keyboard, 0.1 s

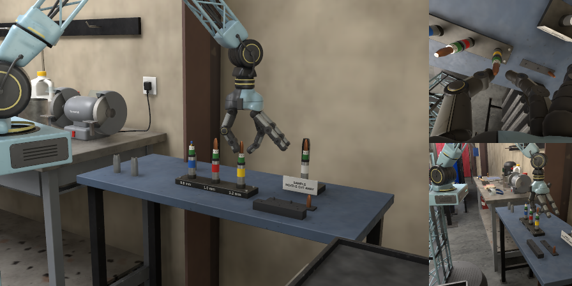R 90 291 1351, 0 100 0, 96 0 -28, 20, tips 0 -23 176, 30 125 157, 0 20 178, -30 124 157. Camera 449, 0 20 98, 100 0 0

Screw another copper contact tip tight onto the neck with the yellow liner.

> d4 w7
